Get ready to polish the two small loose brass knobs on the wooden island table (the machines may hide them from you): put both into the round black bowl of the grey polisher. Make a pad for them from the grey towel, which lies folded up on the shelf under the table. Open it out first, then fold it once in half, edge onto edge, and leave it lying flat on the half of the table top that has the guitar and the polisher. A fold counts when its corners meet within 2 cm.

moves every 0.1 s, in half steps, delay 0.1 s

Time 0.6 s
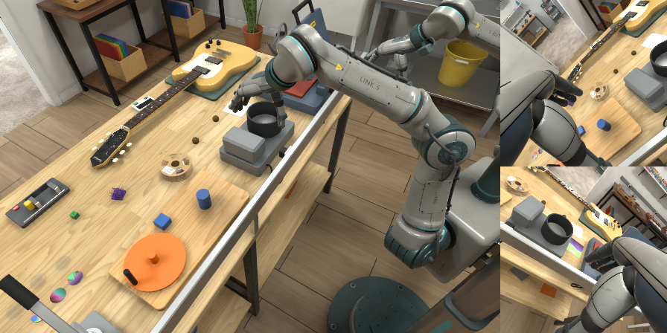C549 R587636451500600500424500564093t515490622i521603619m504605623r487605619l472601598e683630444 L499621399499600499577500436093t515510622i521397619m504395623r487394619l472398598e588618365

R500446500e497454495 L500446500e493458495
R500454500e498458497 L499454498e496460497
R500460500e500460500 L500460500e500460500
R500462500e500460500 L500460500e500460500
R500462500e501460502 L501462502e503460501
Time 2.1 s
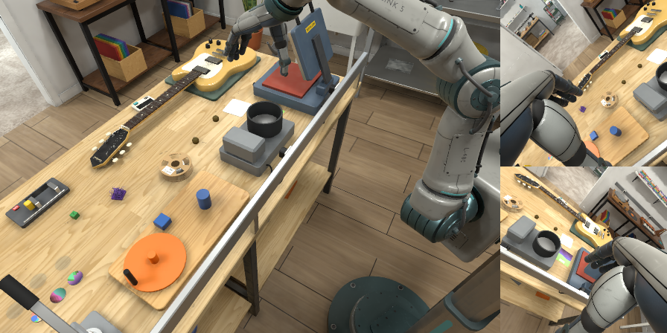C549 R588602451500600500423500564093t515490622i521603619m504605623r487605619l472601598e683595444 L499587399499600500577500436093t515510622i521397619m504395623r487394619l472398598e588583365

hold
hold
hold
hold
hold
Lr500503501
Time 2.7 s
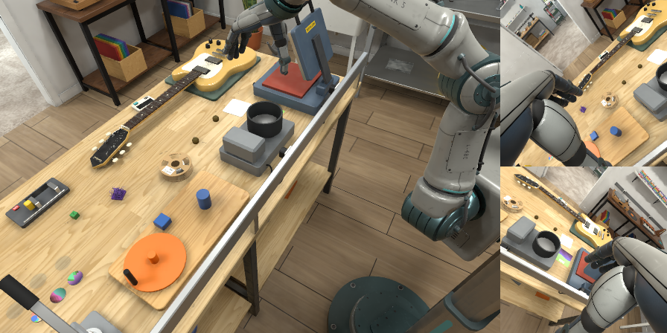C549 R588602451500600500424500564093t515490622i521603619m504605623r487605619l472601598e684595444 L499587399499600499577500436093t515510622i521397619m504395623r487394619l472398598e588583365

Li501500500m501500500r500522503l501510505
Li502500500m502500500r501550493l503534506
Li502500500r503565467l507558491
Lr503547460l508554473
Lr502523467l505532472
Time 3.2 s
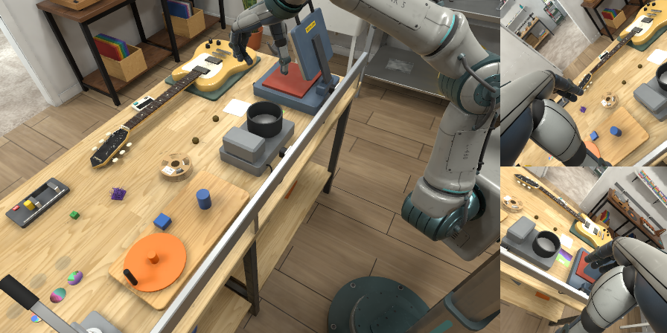C549 R588602451500600500424500564093t515490622i521603619m504605623r487605619l472601598e683595444 L499587399499600499577500436093t515510622i523397619m506395623r489457603l477446600e588583365

Lr501506485l503511480
Lr501502494l503504490
L494510506l502502494
L477542524r500500499
L462572542l501500498
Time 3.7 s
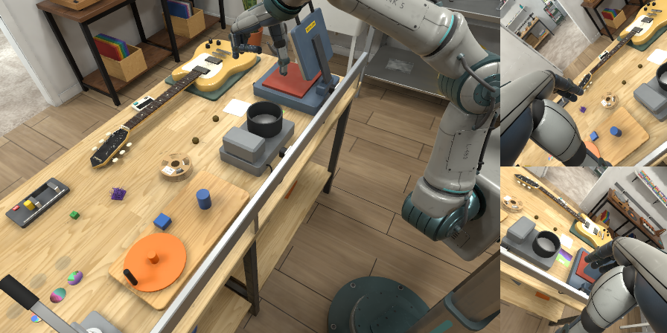C549 R588602451500600500424500564093t515490622i521603619m504605623r487605619l472601598e683595444 L498589400499600500577500436093t515510622i523397619m506395623r491468579l481467572e588583365

L453584552l501500499
L453584552
L455584551e480518541
L456582548e476520543
L456582548e471522539
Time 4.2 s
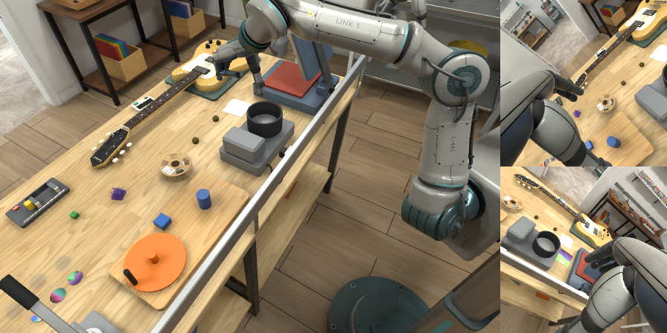C549 R587602451500600500424500564093t515490622i521603619m504605623r487605619l472601598e684595444 L486612414500600499576500435093t515510622i523397619m506395623r491468579l481468571e584586374

L456582548
R498500501 L456582548
L457584550t500497500i500501500m500501500r500500499
L459582546502500503500t500492502i500503501m500504501r500501497l501500498
L459588546503500505500t500495500i500504501m500505500r500500499l501500500
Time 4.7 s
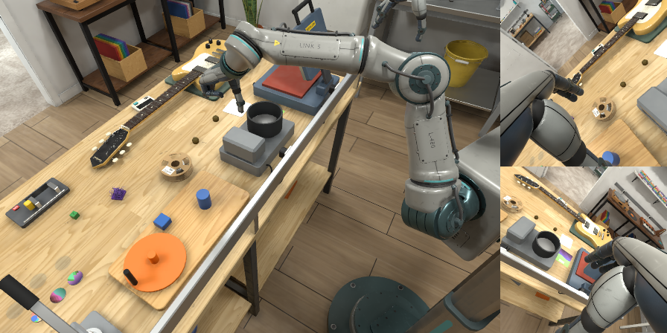C549 R587602451500600500424500564093t515490622i521603619m504605623r487605619l472601598e683595444 L474634427500600499576500435093t515508622i523397619m506396623r491468578l481468571e574592384

L460588543507502508500e471532530
L464588543509504509500t500499499i500507502m500503499r500500501
L463590541510504510500t500497500m500504500
L465588540509504511500t500492500i500509502m501500500
L465590540509504511500t500488501i500512502m500506501r500501498l501500499e463536516
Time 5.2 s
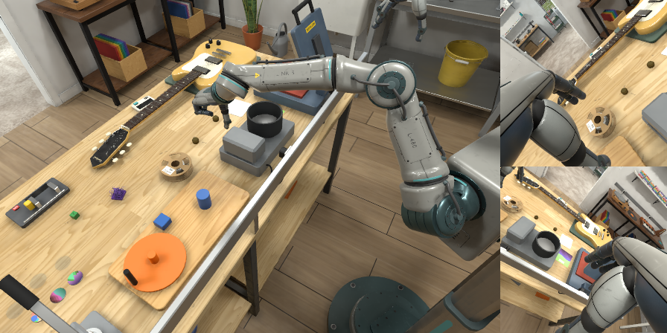C549 R587602451500600500424500564093t515490622i521603619m504605623r487605619l472601598e683595444 L464659439493600506574509433083t515502622i523406622m506402623r491469578l482468571e565601390

L465590540510504510500t500495500i500508501m500507500r500500499l501500500e458542515
L465590540510504510500t500498500m500511500
L469580536508502509500t500500499m500504499
L482546521506502506500t500499500m500505500
Lt500498500m500503500
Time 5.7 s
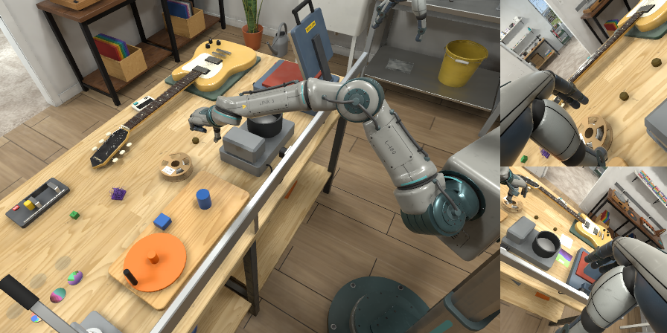C549 R587602451500600500424500564093t515490622i521603619m504605623r487605619l472601598e683595444 L455682450486598513571519432066t515494622i523415623m506411623r491469578l482468570e553612394

Lt500496500
Lt500493499i500504500m500504499
Lt500499500i501500500m500501500
Lt499500500i500499500
L497502502t500501500i500498500
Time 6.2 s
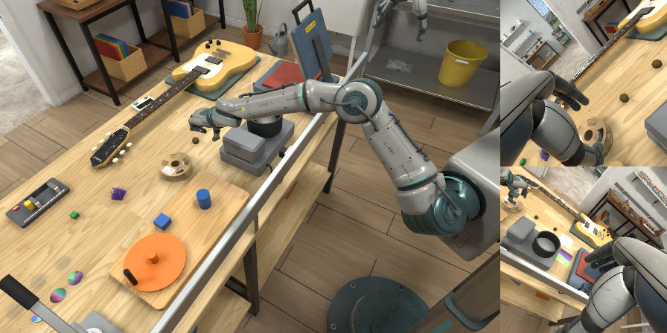C549 R588602451500600500424500564093t515490622i521603619m504605623r487605619l472601598e683595444 L455682450485598514570521432058t515489622i524416623m506416623r491469578l482468570e552613393

hold
hold
hold
Lt500501500i500498500m500501500
Lt500506501i498493499m499512498
Lt500513501i495487498m499528489
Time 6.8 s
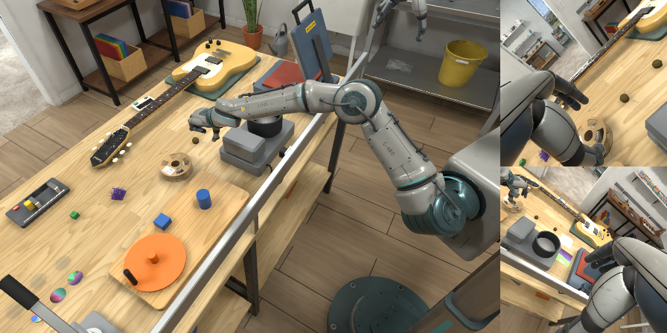C549 R588602451500600500424500564093t515490622i521603619m504605623r487605619l472601598e683595444 L454682450485598515570521432060t515490622i524414623m506415623r491469578l482468570e552613393

Lt499517500i494485496m499539476
Lt500514499i494489496m501534469
Li498494498m500520477
Li498498499m501506492
Lm501503494
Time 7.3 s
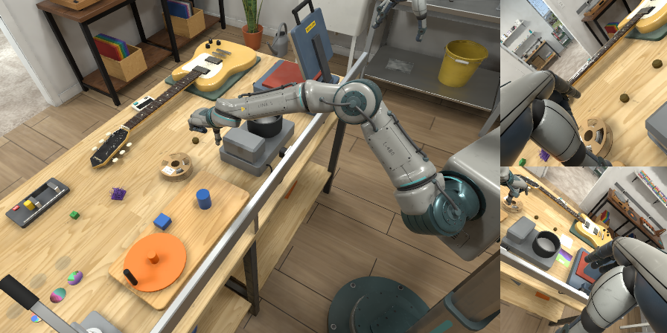C549 R587602451500600500424500564093t515490622i521603619m504605623r487605619l472601598e683595444 L454682450485598515570521432064t515509622i516397619m506461592r491469578l482468570e552613393

hold
L499502498
L497506495498496501500m500500499
L492512486496492500500e496500497
L486516478496488500500e489500492
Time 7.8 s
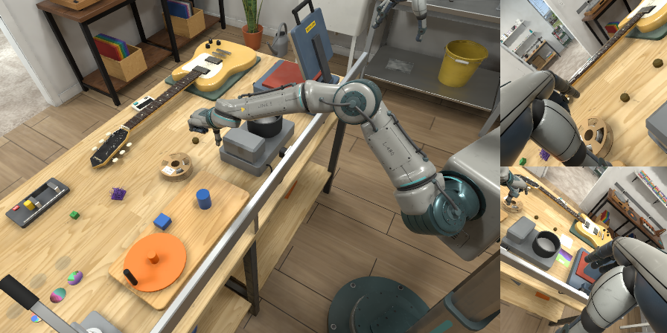C549 R587602451500600500424500564093t515490622i521603619m504605623r487605619l472601598e683595444 L454683449484598513572520433064t515510622i515397619m506464587r491469578l482468570e551613393

L479520471497486502500e487500489
L474524466493484504500e484502488
L470526464494482506500e480502484
L470522467496482509500e480500481
L469518469498482513500e480500481
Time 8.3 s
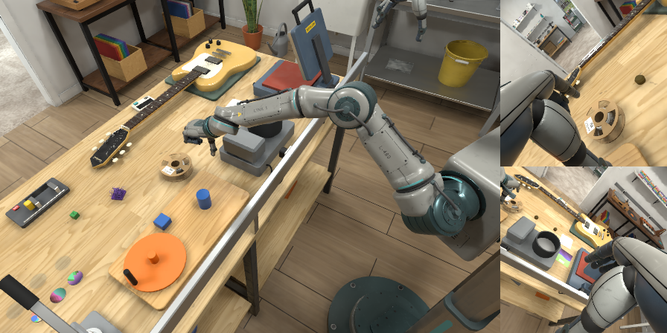C549 R587602451500600500424500564093t515490622i521603619m504605623r487605619l472601598e683595444 L448688442481598507579520442064t515510622i515397619m506464587r491469578l482468570e548613390

L468514476502486515500e479502480
L470510483505490518500e478504478
L475502491508494518500
L478496501513498518500e481502479
L483492510514500517500
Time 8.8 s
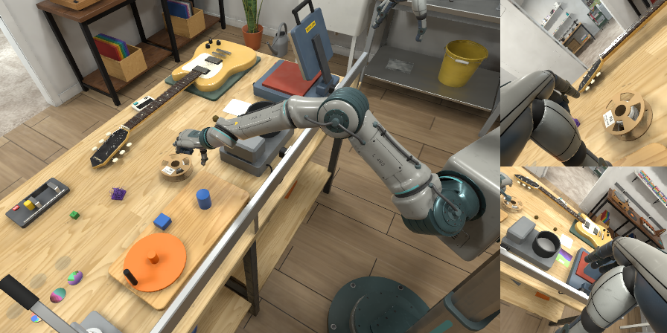C549 R587602451500600500424500564093t515490622i521603619m504605623r487605619l472601598e683595444 L439691436466594507582533453064t515510622i515397619m506464587r491469578l482468570e542614385

L489492518516504516500
L495490519517506514500e481504479
L496488518515508510500e486504483
L500490516514508508500e489504488
L501494513512506505500e491502489
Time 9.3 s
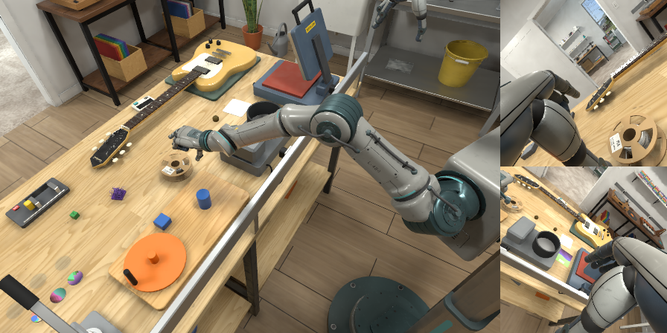C549 R587602451500600500424500564093t515490622i521603619m504605623r487605619l472601598e683595444 L436688441455587522575550456064t515510622i515397619m506464587r491469578l482468570e537615380

L500496509506504503500
hold
hold
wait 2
L502500499
hold
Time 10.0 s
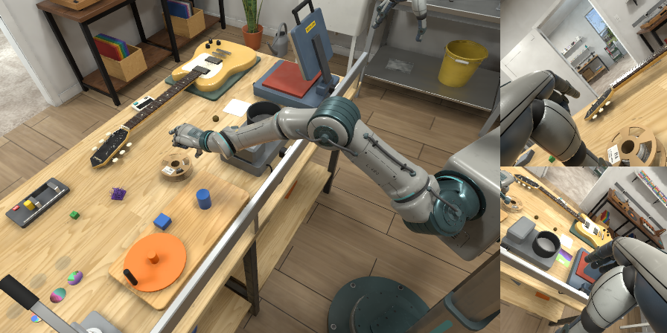C549 R587602451500600500424500564093t515490622i521603619m504605623r487605619l472601598e683595444 L436687443453584528572554457064t515510622i515397619m506464587r491469578l482468570e536615378

L502498499
hold
L500500500
hold
R500502500 L500504500
R500512500e500514500 L500512500e499514498
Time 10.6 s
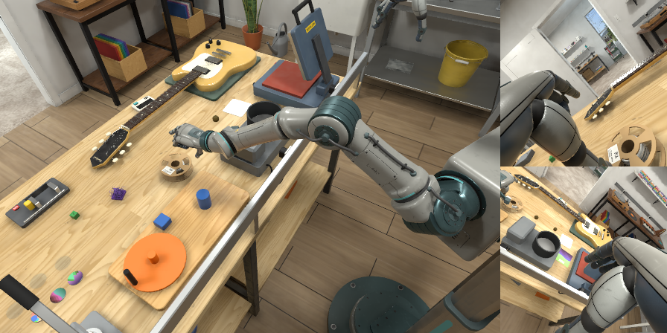C549 R587602451500600500424500564093t515490622i521603619m504605623r487605619l472601598e683595444 L436687443453584528572554457064t515510622i515397619m506464587r491469578l482468570e536615378

R500528500e500530500 L500528500e499530498
R500544500e501542502 L500542500e500542500
R498552501e502546503 L498552501e497548502
R498552501e502546503 L498554501e497548502
R500542500e501542502 L500542500e500542500
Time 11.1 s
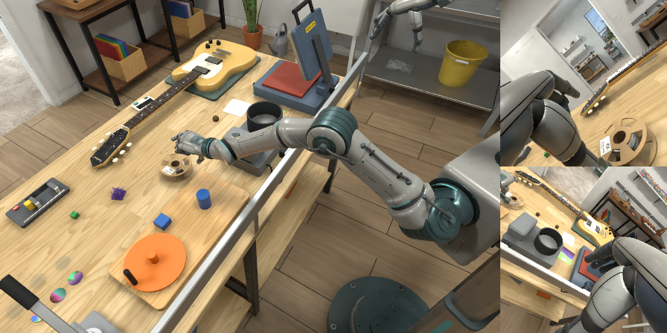C549 R587611451500600500424500564093t515490622i521603619m504605623r487605619l472601598e684604444 L436696443453584528572554457064t515510622i515397619m506464587r491469578l482468570e536623378

R502542499e500542500 L502540499e500540500
R502540499e500540500 L500538500e500540500
R500538500e499538498 L500538500e500540500
R498532501e497538495 L500532500e503536498
R498518501e494526494 L500518500e503524498
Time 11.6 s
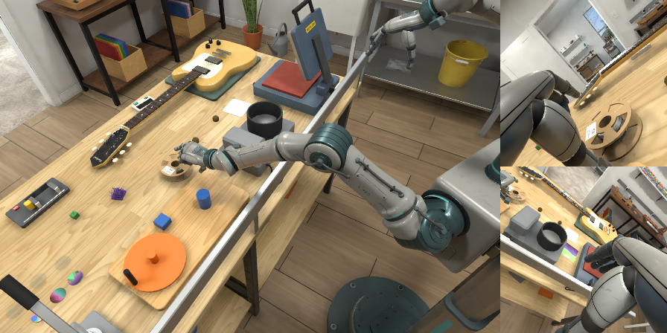C549 R588624451500600500424500564093t515490622i521603619m504605623r487605619l472601598e684617444 L436708443453584528572554457064t515510622i515397619m506464587r491469578l482468570e536637378

Le502508499
hold
hold
R500502500
Lt500497500i500502501
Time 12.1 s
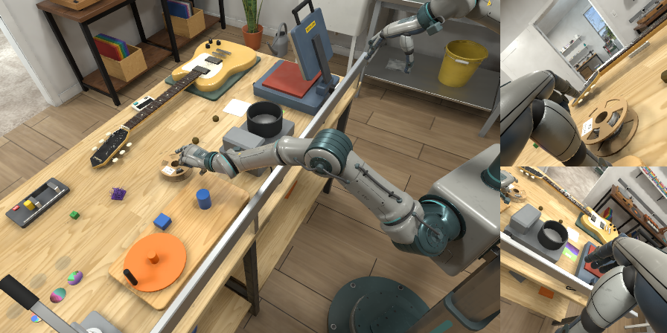C549 R588625451500600500424500564093t515490622i521603619m504605623r487605619l472601598e683618444 L436709443453584528572555457064t515510622i515397619m506464587r491469578l482468570e536638378

L498504501t500491500i500508502
L495508503t500488502i500511503m500501498r500501498l501500499
L493512504t500495500i500503501m499500500r499500500l500500501
L493514504502500499500t500490499i500506501m500500501r500500501
L495510503i500508502m500500501r500500501
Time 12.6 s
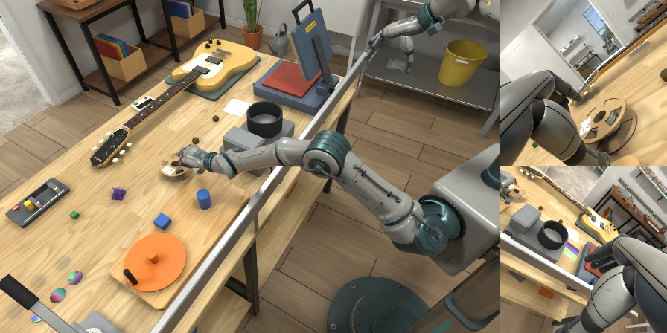C549 R587625451500600500424500564093t515490622i521603619m504605623r487605619l472601598e683618444 L435711443453584528572554457050t515500623i515406621m506464586r491469577l482468570e536639379

Lt500490500
Lt500492500i500508501
Lt500496501i500514501m500500499r500500498l501500499
Lt500506500i500501500m500499500r500500499l501499500
Lt500502500i500501500
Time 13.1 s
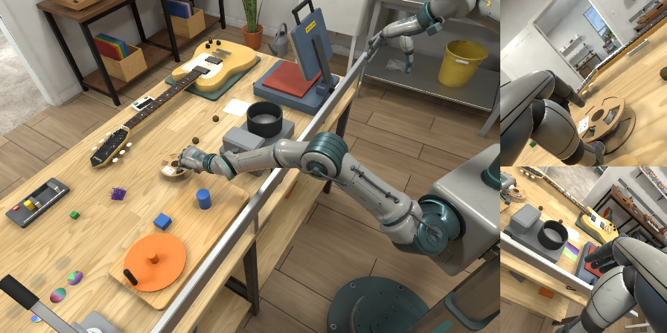C549 R587625451500600500424500564093t515490622i521603619m504605623r487605619l472601598e683618444 L434712444453584528572554457031t515488622i516418623m506464587r491469578l481468571e535641379

hold
Lt500496500
Lt500494499i500505500m500501500
L492510502t500499500i499500500
L483526507t500493499i500506500m500501499r500500499l501500500
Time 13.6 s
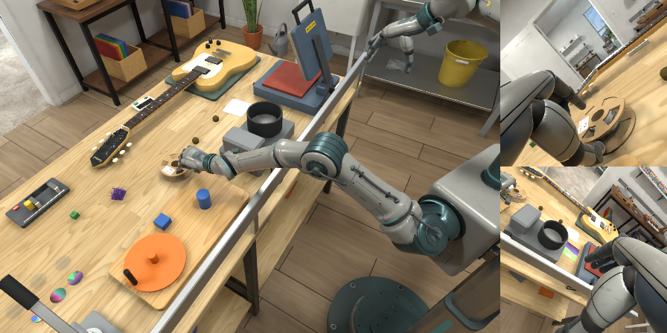C549 R588625451500600500424500564093t515490622i521603619m504605623r487605619l472601598e683618444 L434713444454584528572554457029t515486622i515421623m506464587r491469578l482468570e534642379

L476534511t500501500i500498500m500500499
L475534512t500493499i500505500
L478530510t501479495i502520497m500501496r500501496l501501497
L486526508t503465489i504536491m500502496l501501496
L492516507t499506501i499492500m500500502r500500501l500500501
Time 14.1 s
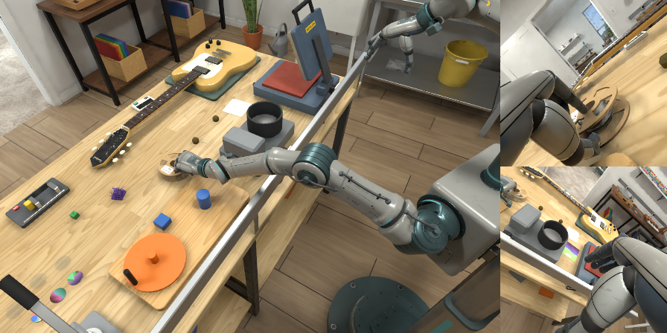C549 R587625451500600500424500564093t515490622i521603619m504605623r487605619l472601598e683618444 L428721446454584528572554457008t516472619i516434622m506464584r491469576l482468568e531651381

Lt499516504i498483501m500499503
Lt499521504i498480501
Lt500509501i499487499m500499501
Lt500502500i500494500
Li500502500
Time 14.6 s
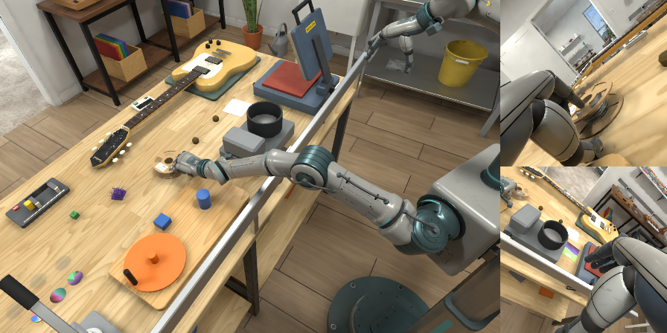C549 R587625451500600500424500564093t515490622i521603619m504605623r487605619l472601598e683618444 L428722447454584528572554457029t515483622i514416623m506464587r491469578l482468570e530654381

Lt500502500i501506500
R500500500
Lt500507500i500498500
L502496499t500512500i500494500
L502488499t500514500i500494500
L495488503495502496500t500514500
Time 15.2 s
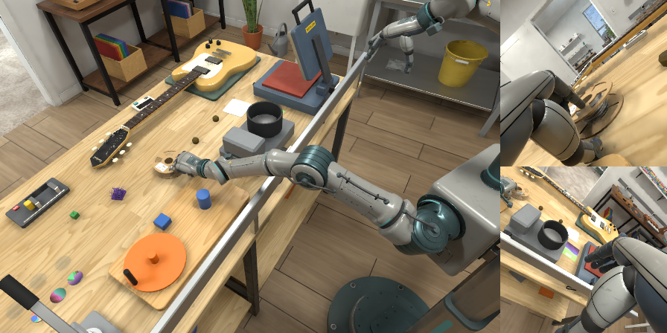C549 R587625451500600500424500564093t515490622i521603619m504605623r487605619l472601598e683618444 L428722447454584528572554457029t515484622i515417623m506463587r491469578l482468570e530653381

L485490511491504489500t500511499
L481494515490504483500
L477496515490504483500t500498500
L481502511493502488500t500494500
L490508503
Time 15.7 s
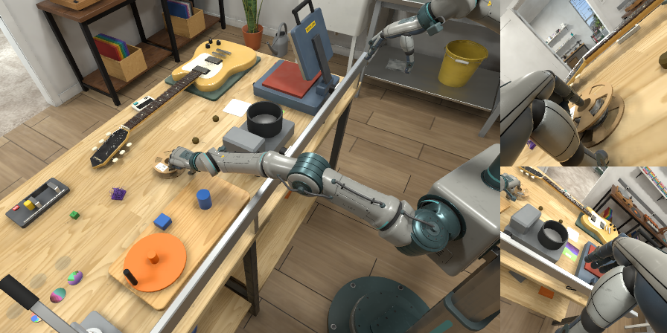C549 R588625451500600500424500564093t515490622i521603619m504605623r487605619l472601598e684618444 L424720450464590523576543452043t516497622i515414623m506463587r491469578l482468570e527661380

L498510501t500496500
L498510501
L498510501
Lt499500500
hold
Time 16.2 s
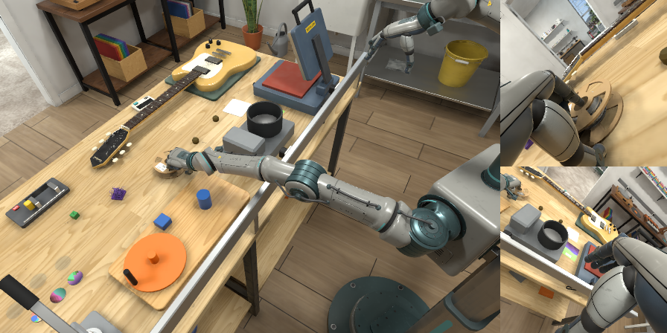C549 R588625451500600500424500564093t515490622i521603619m504605623r487605619l472601598e683618444 L423722450466591522577541451037t516491622i515414623m506463587r491469578l482468570e526666380

hold
L500504500t499500500i499503500
L502504499t500499500i500504500r500500499
L502506499t500494500i500508500m500501497r500501497l501500498
Lt500491500i501510501m500502496r500501496l502501496
Lt500490500i500510500m500502496r500501496
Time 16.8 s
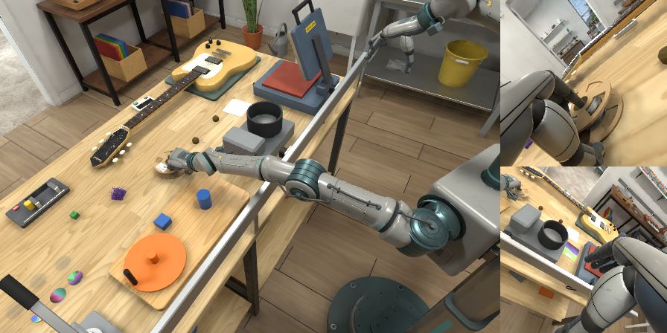C549 R588625451500600500424500564093t515490622i521603619m504605623r487605619l472601598e683618444 L423723450466591522577541451030t515487621i515420623m506464585r491469577l482468569e526665380

L500502500i500507500m500502496r500501496l502500496
Lm500502496r500501496l501501496
Lt501491499i501510499m500501496r500501496l501501496
Lt501490498i501511499m500501496r500501496l501501496
Lt501490498i501511499m500501496r500501496
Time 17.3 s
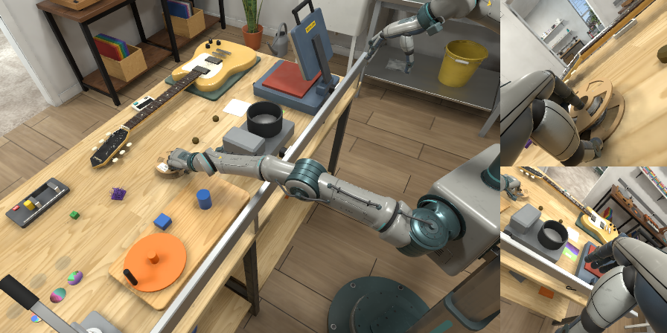C549 R588625451500600500424500564093t515490622i521603619m504605623r487605619l472601598e683618444 L423723450466591522577541451022t515482622i515424623m507467579r492471571l484470562e526664380

Lm500501496r500501496l501500498
Lt500490498m500501496r500501496l500499498
Lm500501496r500500496
hold
Lm500500497r500500497l500499499
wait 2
Lt501482496i502519497m500499501r500499499l501500502
L500500500t503471492i504530493m500499502
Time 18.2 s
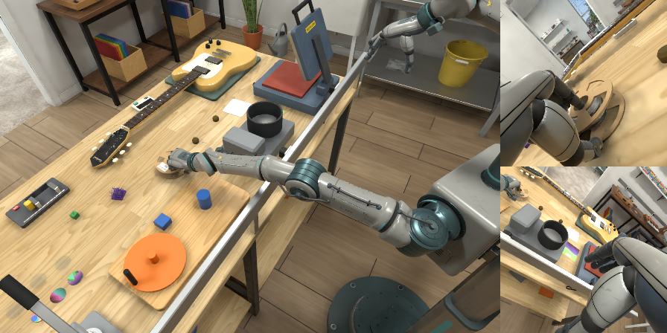C549 R588625451500600500424500564093t515490622i521603619m504605623r487605619l472601598e683618444 L423723450466591522577541451021t515482622i515425623m507468571r492472565l483469557e526664380

L500488500t503466488i504535490m500499501r500499498
L498474501m500500499l500500501
L498464501t504464487l501500500
L500464500i505530491
L502478499m500500499
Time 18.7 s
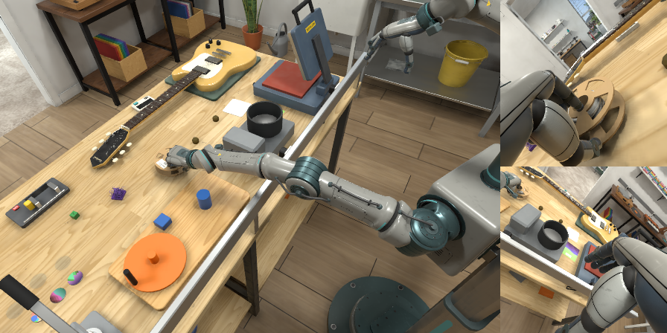C549 R587625451500600500424500564093t515490622i521603619m504605623r487605619l472601598e683618444 L423718450466591522577541451019t514482622i514429622m507467571r492471565l483469557e527662380

hold
hold
hold
hold
R500492500e500492500 L500490500e500494500
